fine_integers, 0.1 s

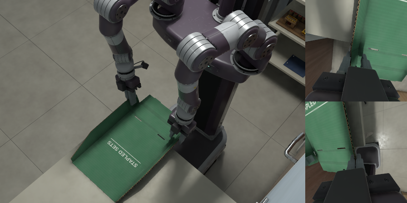R 331 -122 892, 15 34 -93, -1 -94 -35, 7. L 339 122 896, 12 0 -99, -1 -100 0, 34. Base. Camera 964 441 2192, -44 -32 -84, -65 76 5
33079,-12238,89199,-27788,537,-2012,657,33850,12200,89570,-31354,149,-1950,3367,0,0,0

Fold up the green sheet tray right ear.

33068,-12208,89188,-27870,510,-1952,369,35051,13105,89898,-31358,151,-1523,3360,6,3,0
